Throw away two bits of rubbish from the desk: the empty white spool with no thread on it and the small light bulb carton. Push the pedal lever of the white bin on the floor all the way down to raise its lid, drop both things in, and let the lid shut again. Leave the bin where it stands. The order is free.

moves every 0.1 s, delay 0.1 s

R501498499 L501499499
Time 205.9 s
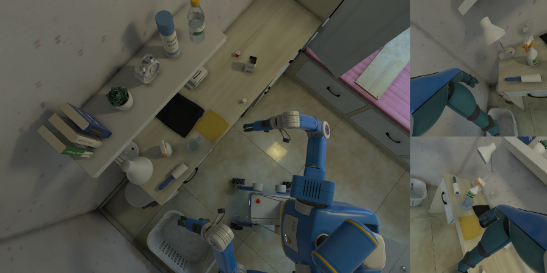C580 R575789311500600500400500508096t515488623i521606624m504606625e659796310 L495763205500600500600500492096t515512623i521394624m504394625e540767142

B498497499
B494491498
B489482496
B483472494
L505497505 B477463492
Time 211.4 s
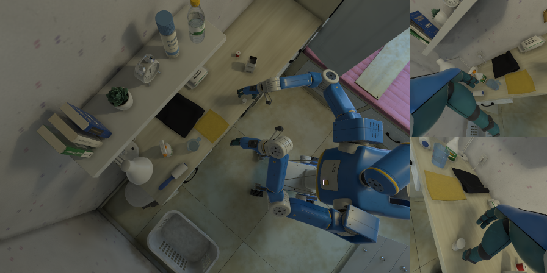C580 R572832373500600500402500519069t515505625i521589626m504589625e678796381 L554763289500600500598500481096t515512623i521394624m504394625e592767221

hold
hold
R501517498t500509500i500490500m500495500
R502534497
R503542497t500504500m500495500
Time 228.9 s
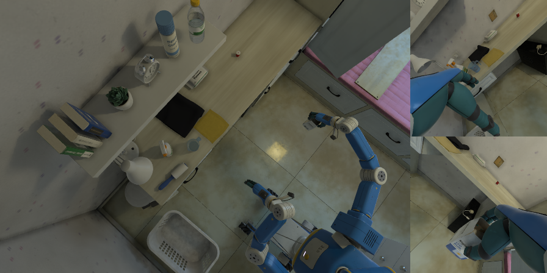C580 R681850335500600500430500571056t516511624i521583625m504583625e741819250 L574803235500600500576500434096t515512623i521394624m504394625e572807157

R500520498e498523501 L500521498e501522501
R501518499e498522501 L500519498e501520501
R500519498e498522501 L500520498e501521501
R500517498e498521501 L500518498e502518501
R500518498t499514499e498521501 L500518498e502519501
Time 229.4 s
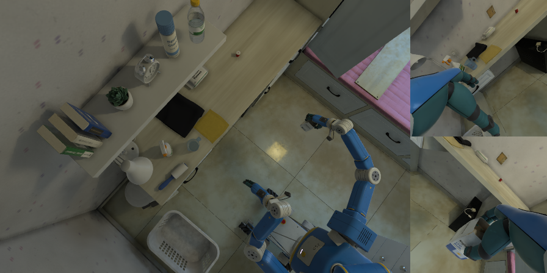C580 R681861335500600500430500571056t516511624i521583625m504583625e741830250 L574814235500600500576500434096t515512623i521394624m504394625e572818157

R501517499e498520501 L500517498e501519501
R500516499e498519501 L501517499e501518501
R500517498e499520501 L500518499e501519501
R500520498e499523501 L500521499e501522501
R500522498e499526501 L500523498e501524501
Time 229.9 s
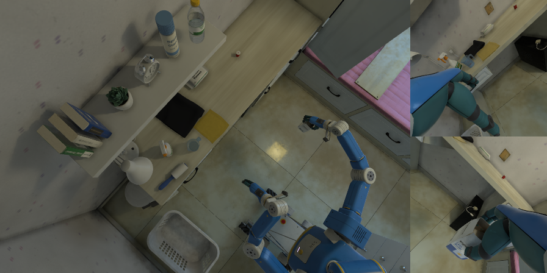C580 R681870335500600500430500571056t515511624i521583625m504583625e741840250 L574824235500600500575500434096t515512623i521394624m504394625e572828157

R500523499e498526501 L500523498e501525501
R500522499e498526501 L500523498e501524501
R501522499e498526501 L500523498e501524501
R501522498e499526501 L500523499e501524501
R500523498e499526501 L500523499e501524501
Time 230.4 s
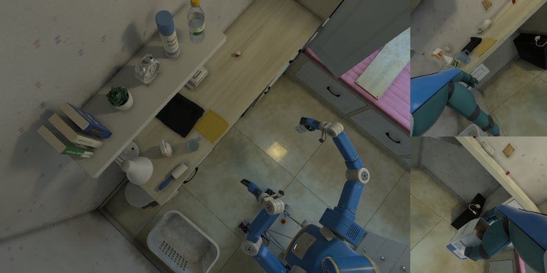C580 R681883335500600500430500571056t515511624i521583625m504583625e741852250 L574836235500600500576500434096t515512623i521394624m504394625e572840157

R500523498e499526501 L501523499e501525501
R500522499e498526501 L500523498e501525501
R500523499e498526501 L500524498e501525501
R500522499e498525501 L500523498e501524501
R500522498e499525501 L500523499e501524501
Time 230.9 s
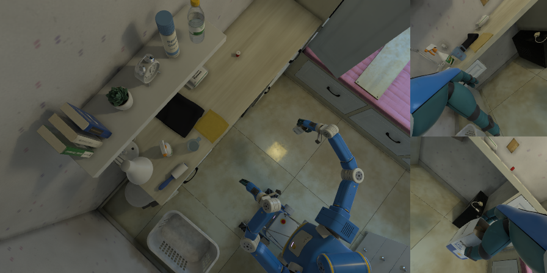C580 R681895335500600500430500571056t515511624i521583625m504583625e741864250 L574848235500600500576500434096t515512623i521394624m504394625e572852157

R500521498e499525501 L500522499e501523501
R500521498e499525501 L501522499e501524501
R500520499e498525501 L500520498e501523501
R501517499e498523501 L500518498e502520502
R501513499e498519501 L500514498e502516501
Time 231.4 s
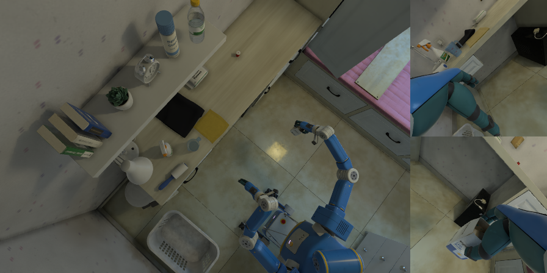C580 R681906335500600500430500571056t515511624i521583625m504583625e741876250 L574859235500600500576500434096t515512623i521394624m504394625e572863157

R500510499e498514501 L501511499e501512500
R500506499e498509501 L500507499e501508500
R500502499 Le501504501
hold
Rt502514499
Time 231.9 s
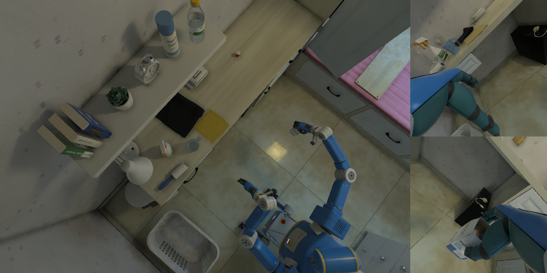C580 R681909335500600500430500571056t515511624i521583625m504583625e740879250 L574862235500600500576500434096t515512623i521394624m504394625e572867157

hold
hold
R500499498
R500502498e499505501 L500503498e500504501
R500507499e499511501 L500508498e500510501
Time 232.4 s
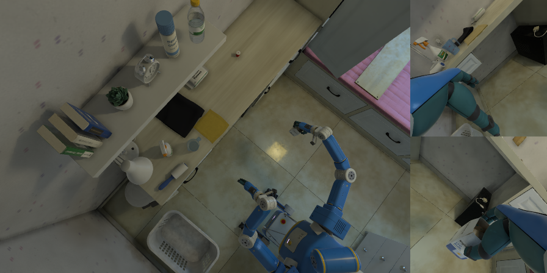C580 R681910334500600500430500571056t516511624i521583625m504583625e741880250 L574863235500600500575500434096t515512623i521394624m504394625e572867157

R500513499e498517501 L500515499e501516501
R500519499e499521500 L500519499e501520501
R500523499e500523500 L501524499e500524500
R501525499e499526500 L500525498e500525499
R500523499t500514499e499525501 L499524499e500524500
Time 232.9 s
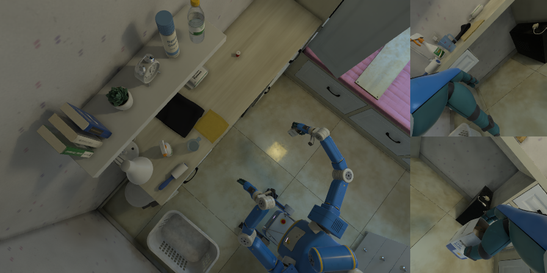C580 R681920335500600500430500571056t516511624i521583625m504583625e741890250 L574874235500600500575500434096t515512623i521394624m504394625e572878157

R500521499e499524501 L500522499e501523501
R500523498e499525501 L501524499e501525501
R500523499e499526500 L500524499e501525501
R500521499e499524501 L500521499e501523501
R500519499e498524501 L500520498e501522501
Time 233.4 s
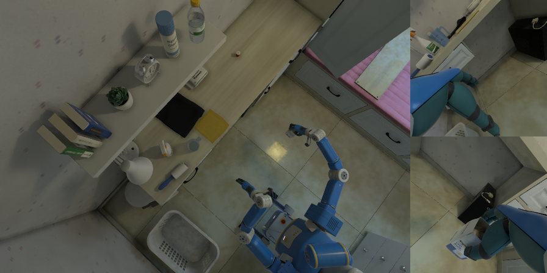C580 R681932335500600500430500571056t516511625i521583625m504583625e741901250 L574885235500600500576500434096t515512623i521394624m504394625e572889157

R500519499e499523501 L500519498e501521501
R500521499e499525501 L500522499e501523501
R501523499e499526500 L500523499e501524500
R501519499e499522500 L500520499e501521500
R500516499e499518500 L500516499e501517500
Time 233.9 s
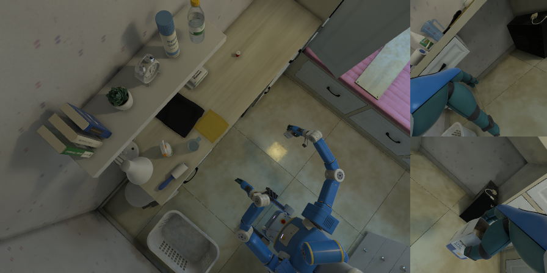C580 R681944335500600500430500571056t516511625i521583625m504583625e741913250 L574897235500600500576500434096t515512623i521394624m504394625e572900157

R500513499e499516501 L501514499e501516501
R500517499e499521501 L500518499e501520501
R500521499e499524501 L500522499e501523501
R500520499t499514499e499525501 L500521499e501523501
R500515499e498522501 L500516499e502519501
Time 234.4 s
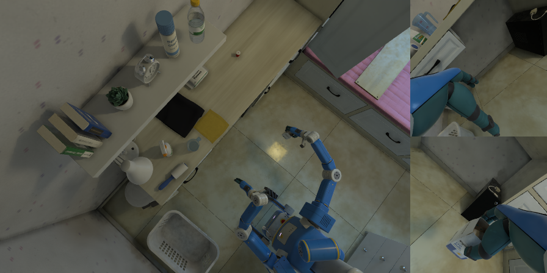C580 R681953335500600500430500571056t515511625i521583625m504583625e741923250 L574906235500600500576500434096t515512623i521394624m504394625e572910157

R500509499e498516501 L500510498e502513501
hold
hold
hold
hold
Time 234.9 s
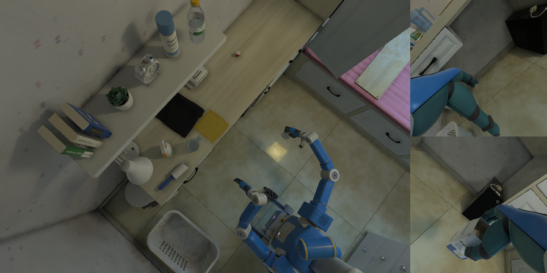C580 R681956335500600500430500571056t514511625i521583625m504583625e740926250 L574909234500600500576500434096t515512623i521394624m504394625e572913157

hold
hold
L486514494502500504500t500497501i500502501m500501500e485507486
L471530489503500508500t500490503i500506502m500504501e471512470
L460541484503499510500t500496501i500503501m500502500e467520462
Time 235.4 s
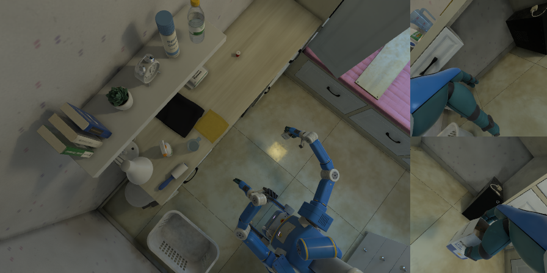C580 R681956335500600500430500571056t514511625i521583625m504583625e740926250 L569914233494600502575505435096t515509624i521396625m504395625e567916152

Rt502514499 L461540483504499510500t500501500i500499500
L462539482504500509500
L463538480504500509500t500504499
L463539477503500509500
L464537475503500509500
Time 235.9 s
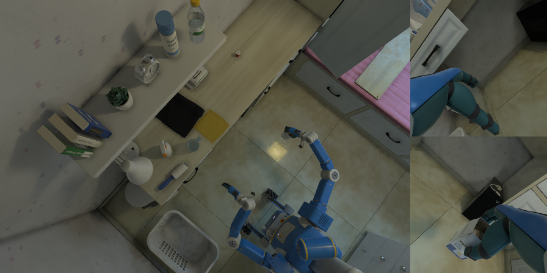C580 R681956335500600500430500571056t515511625i521583625m504583625e740926250 L549934224478597508574521436096t515510624i521396625m504396625e556930133

L464536471503500509500
L465534469503500508500
L467532465502500508500
L468530462502500507500
L470527459502500505500
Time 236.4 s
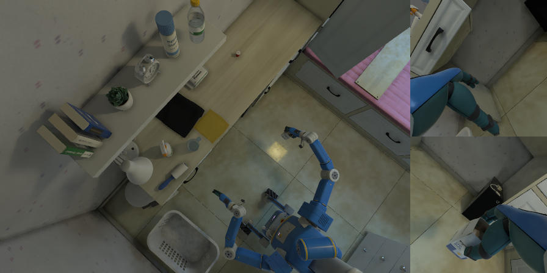C580 R681956335500600500430500571056t515511625i521583625m504583625e740926250 L532951209465593512570534437096t515511624i521396625m504396625e551943110

L470526456502500504500
L471524454501500503500
L472522454500501502500
L472520453
L472518452
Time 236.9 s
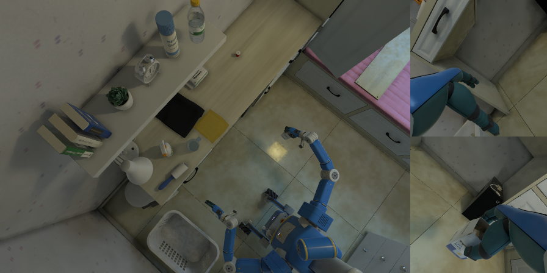C580 R681956335500600500430500571056t515511625i521583625m504583625e740926250 L517963187461591513567538436096t515511624i521396625m504396625e553947083

L471517452500501498500
L471517452499501497500e510485455
L469517452498500496500
L469516452498500495500
L468516453498500494500
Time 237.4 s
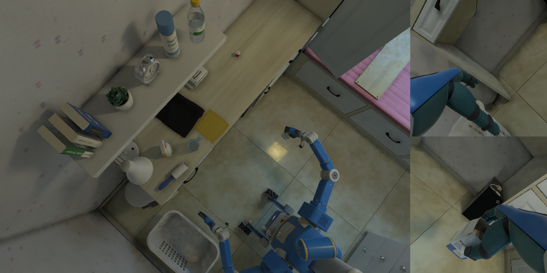C580 R681956335500600500430500571056t515511625i521583625m504583625e740926250 L503972164466593512568533435096t515511624i521396625m504396625e558941061

L467516453498500493500
L467515454497499491500
Rt500514499 L467515454497499490500
L467514454496498488500
L467514452496498487500
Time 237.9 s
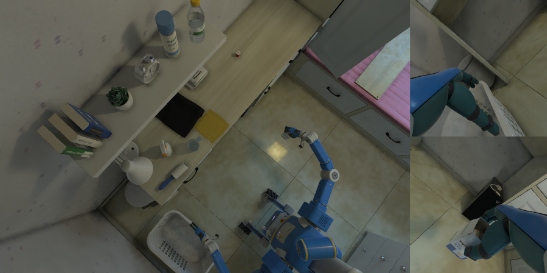C580 R681956334500600500430500571056t515511625i521583625m504583625e740926250 L487981141481598507573519434096t515511624i521396625m504396625e561932053

L467512451495497485500
L471514454495497485500
L483522471497498489500
L494532488
L501538499
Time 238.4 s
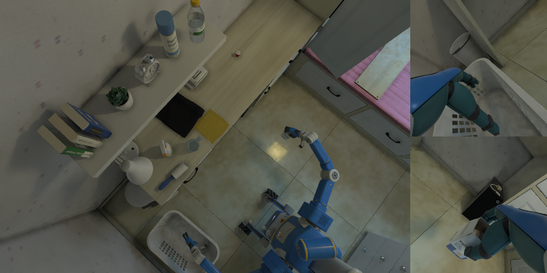C580 R681956334500600500430500571056t515511625i521583625m504583625e740926250 L477991124501600500577500437096t515511624i521396625m504396625e559934057

L502539501
L502539502
L501539501e501517508
L502539502
L504537505
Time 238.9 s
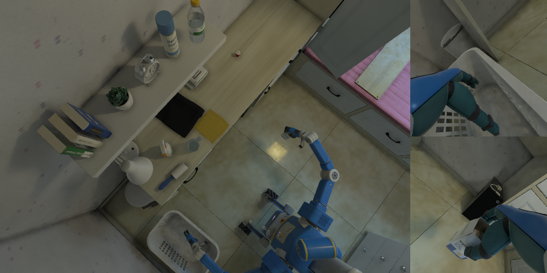C580 R681956334500600500430500571056t515511625i521583625m504583625e740926250 L477999125500600500577500437096t515511624i521396625m504396625e559943060

L511530513
L516522518
L514510515
hold
L501499501
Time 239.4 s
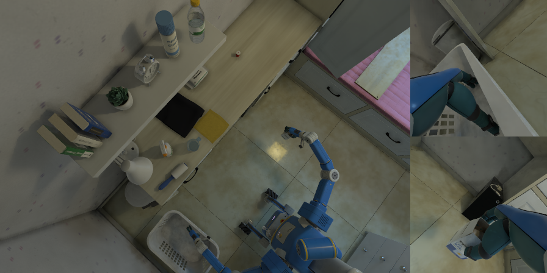C580 R681956334500600500430500571056t515511625i521583625m504583625e740926250 L482999130500600500577500437096t515511624i521396625m504396625e560949062

hold
hold
hold
hold
L500497500
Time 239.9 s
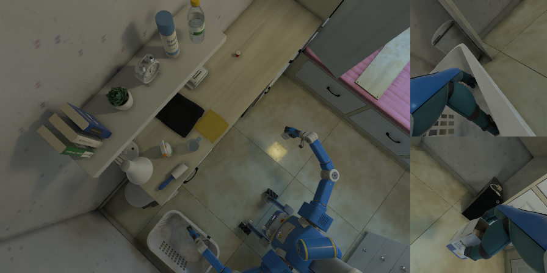C580 R681956334500600500430500571056t515511625i521583625m504583625e740926250 L482999131500600500577500437096t515511624i521396625m504396625e560949062

hold
hold
hold
L505499505
L510499511
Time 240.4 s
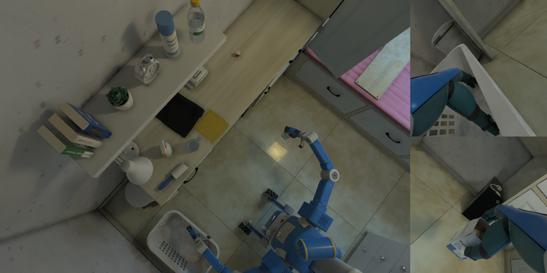C580 R681956334500600500430500571056t515511625i521583625m504583625e740926250 L483999131500600500577500437096t515511624i521396625m504396625e560949062

L516499518
L520499521
L526499529
L529499533
L532499537
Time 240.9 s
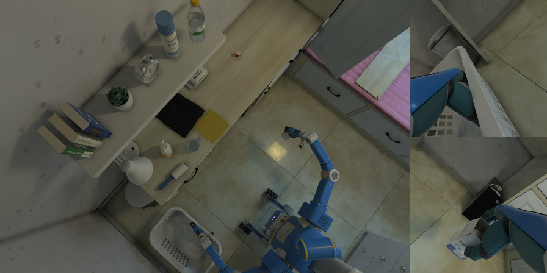C580 R681956334500600500430500571056t515511625i521583625m504583625e740926250 L493999142500600500577500437096t515511623i521396625m504396625e561951063

L534499539i501501500
L535499540
L535499541
L536499541
L536499540e499513522
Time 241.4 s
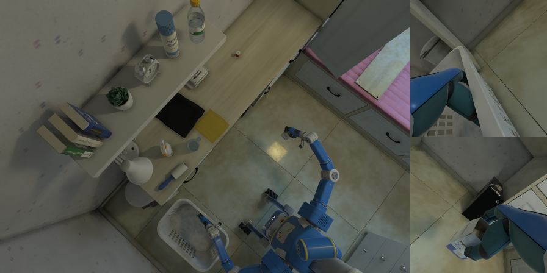C580 R681956334500600500430500571056t515511625i521583625m504583625e740926250 L509999161500600500578500437096t515511623i521396625m504396625e561957070

L536499541t501499500i502500500
L535499540
L536499541
L535499540
L536499541i501501500
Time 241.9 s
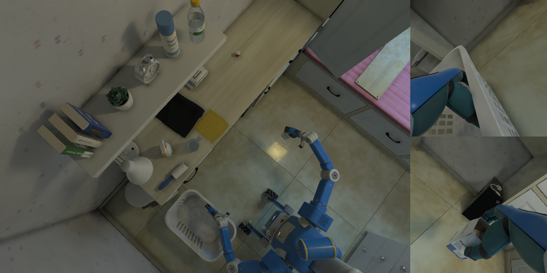C580 R681956334500600500430500571056t515511625i521583625m504583625e740926250 L526999180500600500578500437096t515510624i522397625m504396625e562965082

L535499540t501501500i500502501
L536499540i500504501
L535499540i500505501e506510538
L536499540i500505501e507508539
L535499540i500505501e509507540
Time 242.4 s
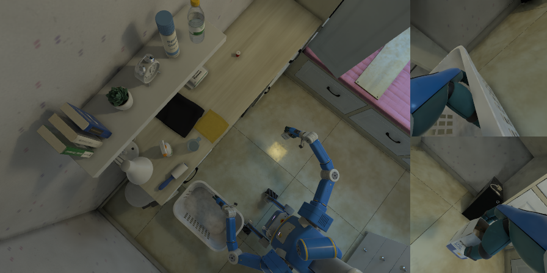C580 R681956335500600500430500571056t515511625i521583625m504583625e740926250 L542999199500600500578500437096t516511623i521401625m504396625e565970099

L536499540i500505502e511507541
L535499540t500500499i500505501
L536499540
L535499540
L536499540t500499500
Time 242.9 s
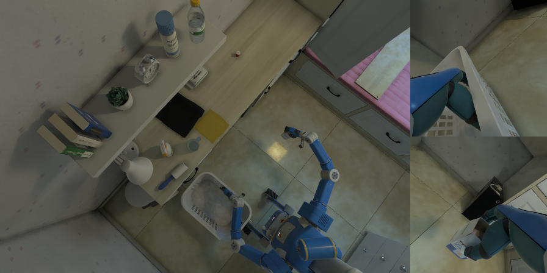C580 R681956335500600500430500571056t515511625i521583625m504583625e740926250 L559999218500600500578500437094t515511623i520406627m504396625e571973118

L535499539t500497501
L532499536t501496501e518496538
L528499531t501496501i501501501e516494534
L521499524
L514496516i501502501
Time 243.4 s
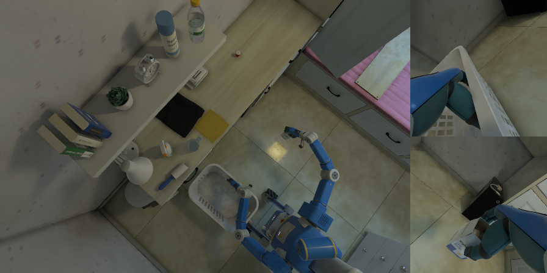C580 R681956335500600500430500571056t515511625i521583625m504583625e740926250 L574999235500600500577500437090t516506624i521406627m504396625e580972135

L502483501i501501500
L492467490i501500500
L488454486t500502500i501496499
L492449491t500504500i500491498
L496446495i499490498e486481505
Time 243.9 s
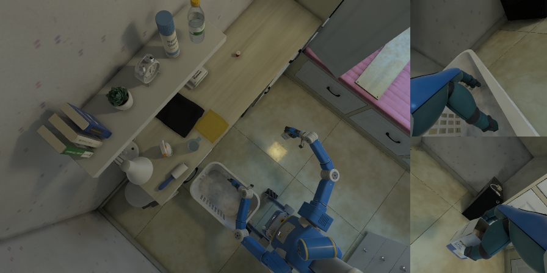C580 R681956335500600500430500571056t515511625i521583625m504583625e740926250 L572999233500600501577501437093t516508624i522403627m504396625e576968134

L497447496t500503500e487479507
L497447496
L497450496
L498466498
hold
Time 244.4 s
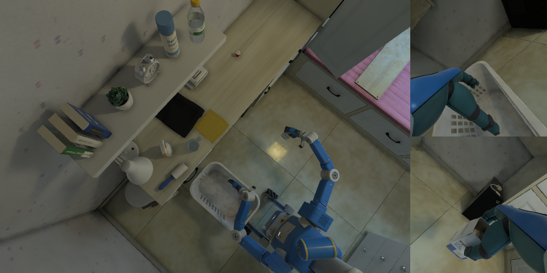C580 R681956335500600500430500571056t515511625i521583625m504583625e740926250 L571982231500600501577501437096t516511624i521398625m504396625e570960137

hold
hold
hold
R483492485 L499500496501497498500t499492501i500503500m500505500
R466487472 L499501492502495496500i500503500
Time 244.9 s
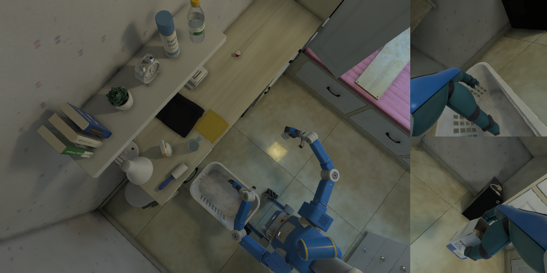C580 R679956333500600500430500571056t515511625i521583625m504583625e741926250 L571981231500600500578500437096t516509624i521399626m504397625e570960137

R455483463 L498502490503494495500m500505500
R454484462 L498502491503494495500t500496500i501498499m500505500
R455485462500499500500 L499502492503494495500t500496500i501496498m500505500
R455485462 L499502493502494496500t500496500i501492498m500505500
R456486462 L500502493502494496500t500496500i500491498m500505500
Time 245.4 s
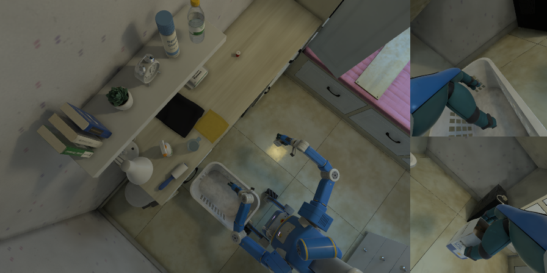C580 R657949315501600501430500571056t515511625i521583625m504583625e738924251 L570983227509599505584496446080t515500625i521404627m504405625e571964134

R455487461 L500501495503494495500t500496500m500505500
R456487460 L501500495504494495500t500496500m500505500
R456488460 L500500495503494495500t500496500m500505500
R457489460 L500500494503494495500t500496500m500505500
R457490460 L500500494503494495500t500496500m500505500
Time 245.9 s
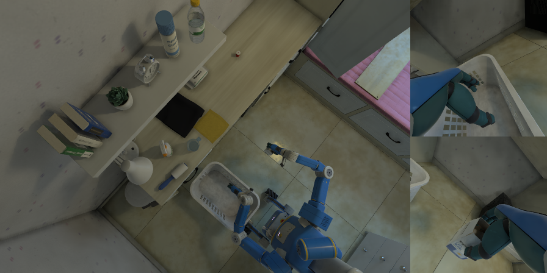C580 R635944296501600500430500571056t515511625i521583625m504583625e727926256 L571984225516598512588491454073t515494625i521399626m504413625e572967131

R458490459500499501500 L500501493504494496500m500505500
R457491458 L499501493503494496500t500497500m500505500
R458491458 L499501492503494496500t500497500m500505500
R457492458 L500500493503494496500t500497500m500505500
R458492458 L501501493503494496500t500497500m500505500
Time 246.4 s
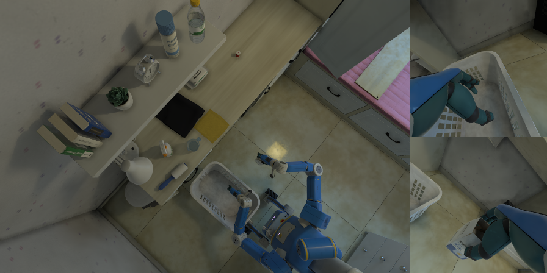C580 R614940276500600500429500570056t515511625i521583625m504583625e707928260 L571985222521596519592487463065t515490625i521398626m504420625e574971128

R458492458 L502501493503494496500t500497500m500505500
R458492458501500501500 L502501493503493496500t500497500m500505500
R457492458502500501500 L503501494503493496500t500497500m500505500e503506495
R457493458502499501500 L504501495503493496500t500497500m500505500
R457493458503499501500 L504502496503493497500t500497500m500505500
